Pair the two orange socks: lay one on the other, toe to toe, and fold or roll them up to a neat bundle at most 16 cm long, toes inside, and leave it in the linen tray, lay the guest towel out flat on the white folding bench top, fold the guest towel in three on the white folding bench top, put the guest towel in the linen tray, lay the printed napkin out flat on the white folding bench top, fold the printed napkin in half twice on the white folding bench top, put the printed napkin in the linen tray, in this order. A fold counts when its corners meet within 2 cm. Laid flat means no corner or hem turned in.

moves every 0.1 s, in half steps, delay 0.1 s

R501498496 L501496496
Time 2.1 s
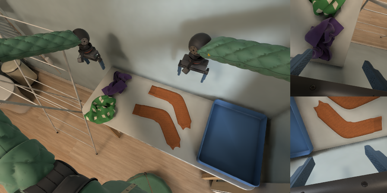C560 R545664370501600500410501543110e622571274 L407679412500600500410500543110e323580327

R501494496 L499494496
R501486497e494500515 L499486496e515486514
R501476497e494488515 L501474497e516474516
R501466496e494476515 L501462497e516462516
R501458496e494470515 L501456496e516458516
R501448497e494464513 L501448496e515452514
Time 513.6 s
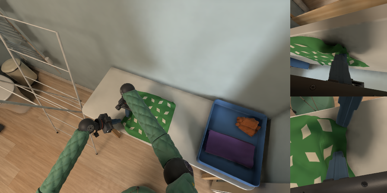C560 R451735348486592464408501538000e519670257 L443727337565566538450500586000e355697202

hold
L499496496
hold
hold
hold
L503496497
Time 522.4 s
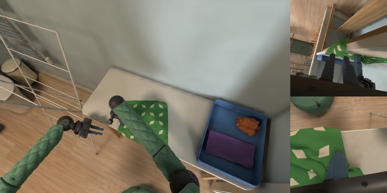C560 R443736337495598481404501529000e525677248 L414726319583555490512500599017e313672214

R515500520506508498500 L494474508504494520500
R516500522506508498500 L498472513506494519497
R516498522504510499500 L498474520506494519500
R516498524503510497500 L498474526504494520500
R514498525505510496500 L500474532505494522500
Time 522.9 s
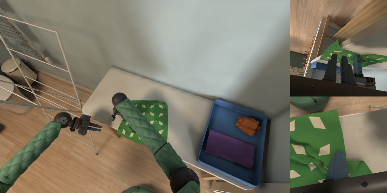C560 R447736343495599484407501537000e525675249 L413720324572569497507497600010e308667219

R512498523506508498500 L501474535506496519497
R512498523506508498500 L502474537506496519500
R514498523506508498500 L502474537504494520495
R514500525506510498500 L498474539505494522500e505496553
R514500523504508499500 L498472539506496519500
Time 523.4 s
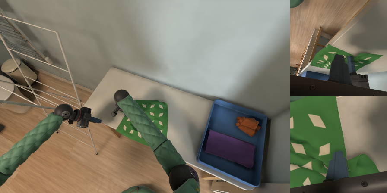C560 R450736350496599489410501545000e525674251 L413714334558581503503493600000e306664232

R509498514502506499500 L499480523504498511500
R505498503502502499500 L501490508501498504500
hold
L501496496
hold
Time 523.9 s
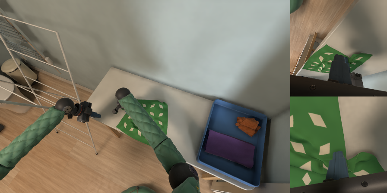C560 R452736353496600491412501547000e525673252 L412711339553585506502491600000e306664235

hold
R501498497504502507500 L512502530499506503500
R501498497511502513500 L520506561499510503500
R506500498514502517500e523516480 L523508577499512504500
R503500497512500517500 L522512566497512505500
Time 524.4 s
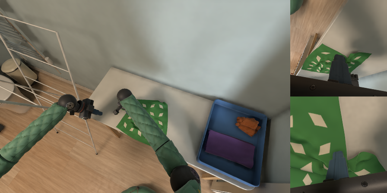C560 R452736353490599496413494548000e529676248 L415713347552586503507492599000e311665248

R503500495512502517500 L525512563497512505500
R501500496514502517500 L526514561499512503500e553518573
R499502496514502517500 L524516555499510503500
R497502497511502515500 L528518552499510504500
R499502496508500510500 L541520550497512503500
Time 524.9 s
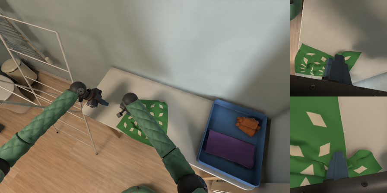C560 R452736353476597508416475548000e534681240 L421718364549587496518495598000e323668266

L557524546496512501500
L573530541498510501500
L582536532499510503500
L571536519497510503500
L551532508496510501500
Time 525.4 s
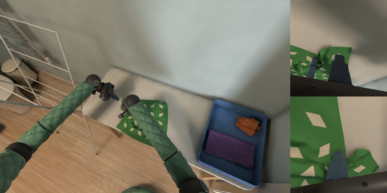C560 R452736353473596510416472547000e534682239 L439726376546588488528499596000e342673280

L530530501
L510528497
L503524495
L503518497e521510501
L507508502
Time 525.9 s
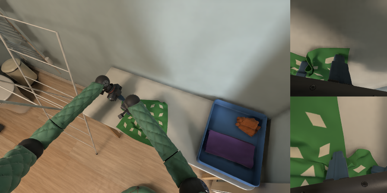C560 R452736353473596510416472547000e534682239 L444735376546588485532500595000e347676281

L511502509
L519502519
L522504529
L524504534
L523504537
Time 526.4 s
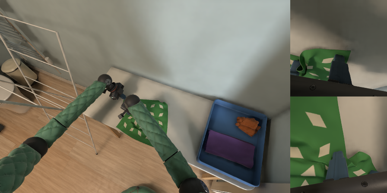C560 R452736353473596510416471547000e534682239 L448735381546587485532500595000e354676286

L521504533501500502500
L518504530
L516504524504502505500
L514504523504502507500
L513504519503502510500
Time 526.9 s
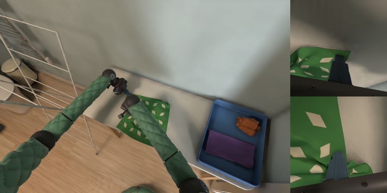C560 R452736353473596510416472547000e534682239 L453735390544589485533500595000e361674293

L514504518503502510500
L516504516505502509500
L517504513505502509500
L516504511503502510500
L514504512503502510500
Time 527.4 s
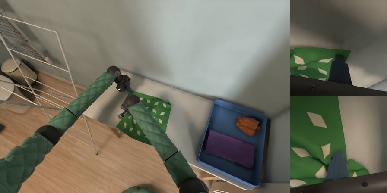C560 R452736353473596510416472547000e534682239 L456735395537592487534500594000e366672298

L516504510503502510500
L516504510505502509500
L516504510505502509500
L513502508503502510500
hold
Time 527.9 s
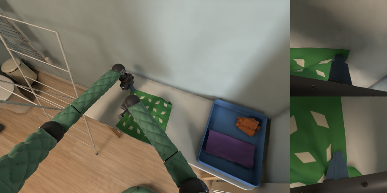C560 R452736353473596510416472547000e534682239 L460735399529595489536500593000e371671302

hold
hold
hold
R505480496502498499500 L501502497
R513460494504494499500
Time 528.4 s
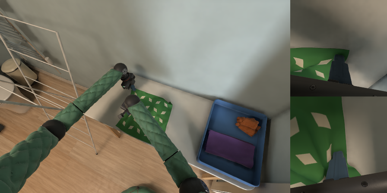C560 R452735352473596510416472546000e535682239 L461735399527596489537500593000e372670303

R518450492506494498500
R524458490505494496500
R537468492504494492500
R551476496503496489500
R568484501502498487500e540478514
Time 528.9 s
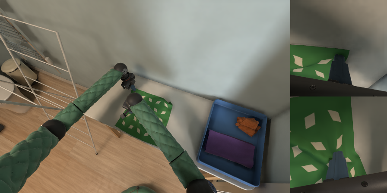C560 R461725351478597513412475541000e543680238 L461735399527596489537500593000e372670303

R582486507501498485500
R597484513501496485500
R601486513500496487500
R602490515500498487500
R599494518502498487500
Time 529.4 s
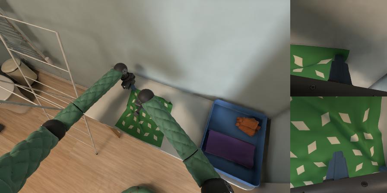C560 R485723355490599513409486538000e557674239 L461735399527596489537500593000e372670303

R590500519504498486500
R583502521504498488500
R580504524505498490500e528474516
R579506529505498490500
R578508531504498488500
